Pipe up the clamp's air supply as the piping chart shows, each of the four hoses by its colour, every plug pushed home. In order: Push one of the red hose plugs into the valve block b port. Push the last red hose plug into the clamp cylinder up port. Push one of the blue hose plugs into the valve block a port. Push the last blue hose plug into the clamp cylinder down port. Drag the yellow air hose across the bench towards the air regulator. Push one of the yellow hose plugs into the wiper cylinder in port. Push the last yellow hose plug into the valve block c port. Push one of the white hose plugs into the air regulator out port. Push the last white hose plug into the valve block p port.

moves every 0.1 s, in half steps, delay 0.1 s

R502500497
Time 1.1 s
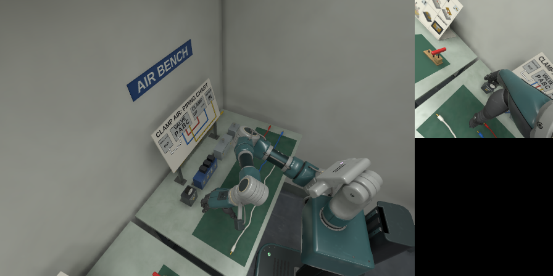C547 R498691333500600500404500529096t515488623i521606624m504606625r487607622l472604602e530670404

R502494497
R501480498e502482501
R501462498e502466501
R502452497e500456500
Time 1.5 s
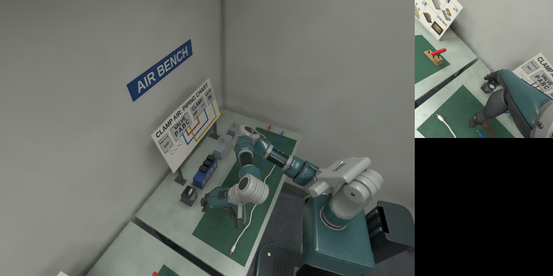C547 R498687334500600500404500529096t515488623i521606624m504606625r487607622l472604602e530666404

R502452497e500456500
R502460497e501460503
R501476498e499472504
hold
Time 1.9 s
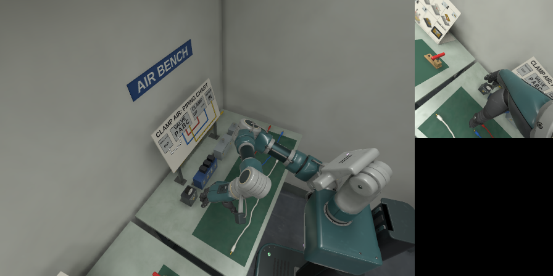C547 R498679334500600500404500529096t515488623i521606624m504606625r487607622l472604602e530657404

hold
hold
hold
hold
B501497498
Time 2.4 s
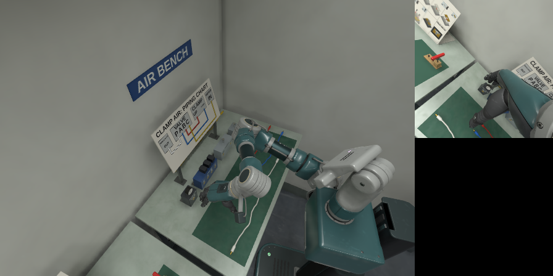C547 R498679334500600500404500529096t515488623i521606624m504606625r487607622l472604602e529657404

B503490491
B506479482
B509467473
B512457466
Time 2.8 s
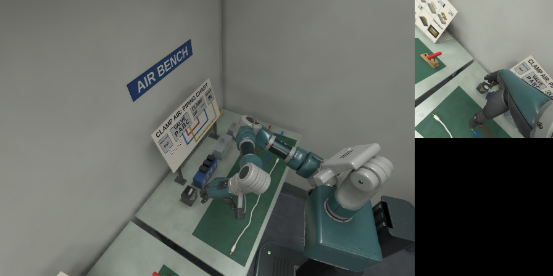C547 R498679342500600500405500532096t515488623i521606624m504606625r487607622l472604602e534657416

B513451460
B514448457
B514447456
B513450458
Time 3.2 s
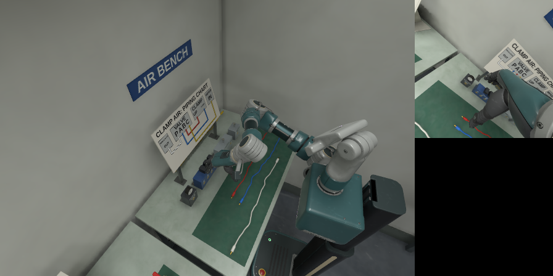C547 R503679377500600500410501543096t515488623i521606624m504606625r487607622l472604602e548657445

B512455462
B510462468
B508471476
B505482485
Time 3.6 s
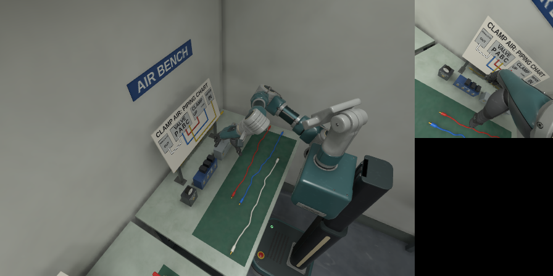C547 R511679406500600499415500552096t515488623i521606624m504606625r487607622l472604602e561657467

hold
hold
hold
hold
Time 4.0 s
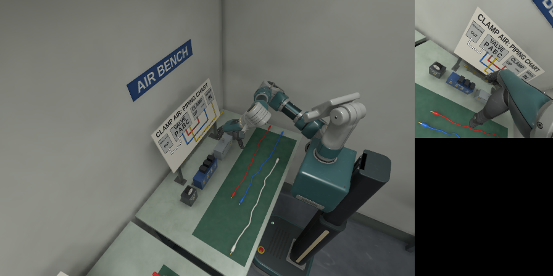C547 R513679409500600500415500553096t515488623i521606624m504606625r487607622l472604602e562657469

hold
hold
hold
hold
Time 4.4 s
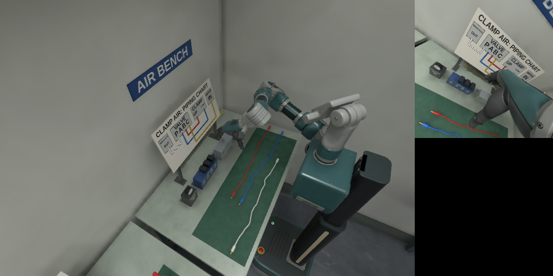C547 R513679410500600499416500554096t515488623i521606624m504606625r487607622l472604602e563657469

hold
hold
hold
E510500
E536500
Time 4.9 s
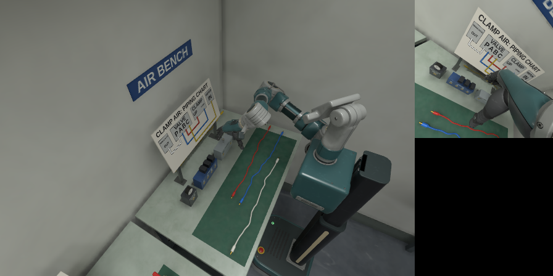C547 R513679410500600500416500554096t515488623i521606624m504606625r487607622l472604602e563657469

E569500
E596500
E605500
E593500
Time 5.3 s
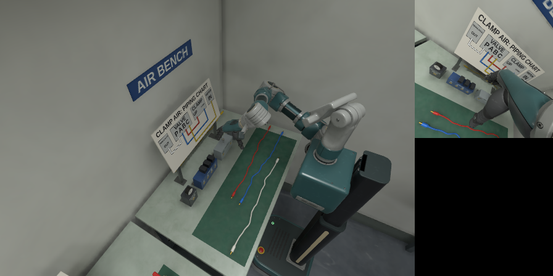C547 R513679410500600500416500554096t515488623i521606624m504606625r487607622l472604602e563657469

E562500
hold
hold
hold
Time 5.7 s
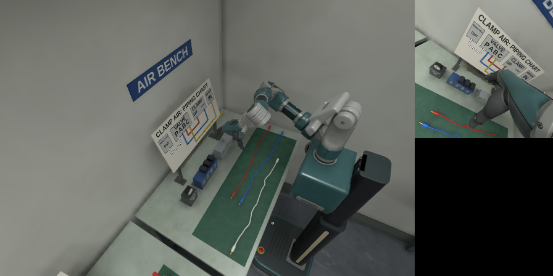C547 R513679410500600500416500553096t515488623i521606624m504606625r487607622l472604602e563657469

hold
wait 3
Ri499500500m500495500r500499500
Ri497500500m500471496r500482501l500495503
Ri495500500m501447477r501452490l503467506
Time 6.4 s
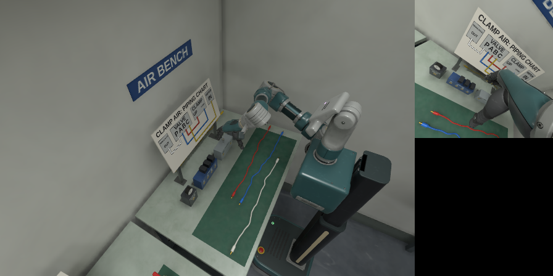C547 R513679410500600500416500554096t515488623i520606624m504596625r487601622l472603603e563657469

Rm502448460r502438461l507440489
Ri497500500m502470456r502458450l507444460
Rr501484463l502472455
Rm500499489r501498481l501495473
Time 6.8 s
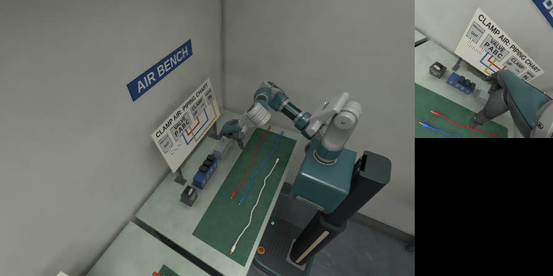C547 R513679410500600500416500554071t515488623i515605624m506544577r490541574l479538571e563657469

Rm500500497l501500492
R502502496t500502501i500494502r500500495l501500495
R502512490t500507501i500488501l500501496e505496503
R504528483t500512501i500486500e510486505
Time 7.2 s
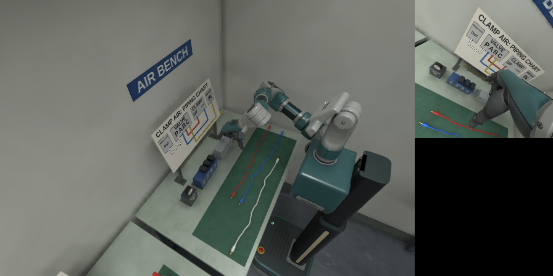C547 R513680409500600500416500554066t515490624i515598626m506544575r490540566l479539560e563657469

R506554474498500501500t500514501i500489496e512480505
R507580465495500504500i500490488e511476501
R509598461495500504500i501488484e506478498
R510602463494502505500t500501497i501490487e492504494
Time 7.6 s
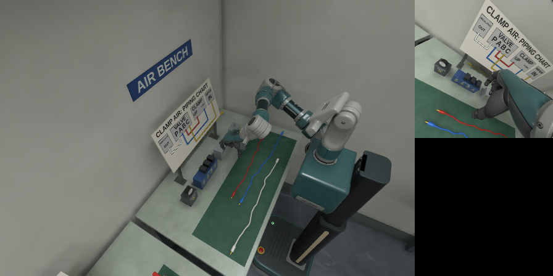C547 R514695403498600497416500554043t515504625i516581614m506544575r490540566l478539559e564652469

R511606467493502504500t500505493i501490494e478538495
R510608468493502504500t500510485i501491499
R510610471493500504500t500510484i500495500
R510612471494500505500t501509489i501496500
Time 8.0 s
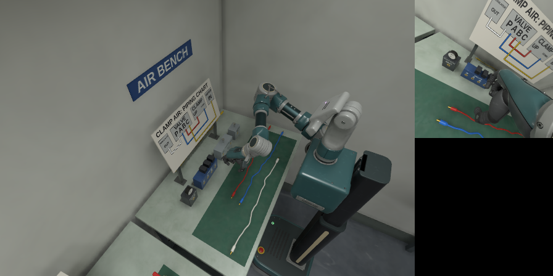C547 R516718397496600492416501555027t516514611i517569608m506544575r490540566l478539559e559662467

R508610475494502505500t501509495
R506608476494502505500t501510499
R506610479495500504500t500501499i500497499
R506610482495500504500t500504498i501491496m500500497r500500498l501500498
